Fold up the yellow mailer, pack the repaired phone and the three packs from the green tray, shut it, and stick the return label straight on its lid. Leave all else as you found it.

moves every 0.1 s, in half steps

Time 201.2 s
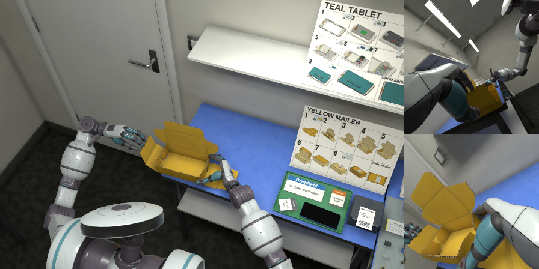C553 R483915514412534533535500594119t522480648i530632652m506630655e565929369 L408904540578559477444581517052t521478654i530406654m505405654e320936464

Rt499500500 L503524500
Lm501500500
hold
hold
Lm500501500
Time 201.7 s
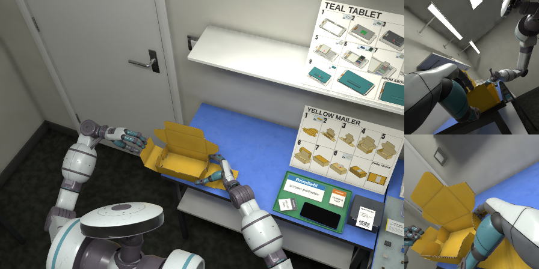C553 R483915514412534533535500594119t521479648i529632652m506630655e565929369 L408907540579557477445582516053t521478654i530406654m506405654e321937463

L498500499500500500500
L496490499500500497500
L492484501498500496500
L492480501498498496500
L487482502
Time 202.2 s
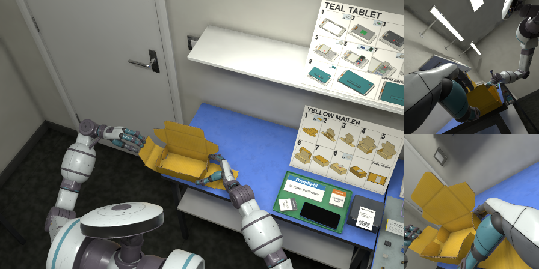C553 R483915514412534533535500594119t521479648i529633652m506630655e565929369 L407904540580555477447583515052t521478654i530406654m506406654e321937463

L479486506
L472492510
L472496513
L475502510
L476518509
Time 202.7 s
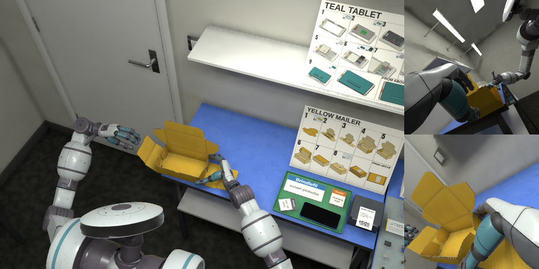C553 R483915514412534533535500594119t521479648i529633652m506630655e565929369 L401902542580555477447584515052t521478654i530406654m506406654e319935464

L482536505
L494544500
L504538495
L505522497
hold
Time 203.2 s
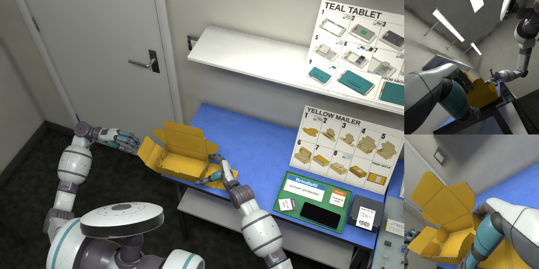C553 R483915514412534533535500594119t521479648i529633652m506630655e565929369 L399910542580555477447584515052t521478654i530406654m506406654e319937461

L500500500500500500500
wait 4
L498498499
hold
hold
hold
R500500503 L511500494
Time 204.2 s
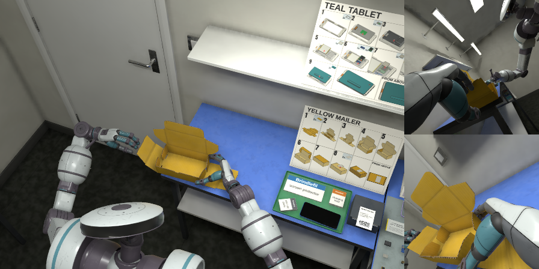C553 R483915514412534533535500594119t521479648i529633652m506630655e565929369 L399910542580555477447584515052t521478654i530406654m506406654e319937461

R500498506i500499500 L522502487e499508492
L530502481500498500500
L528500480
L530490481
L529482485500500503500
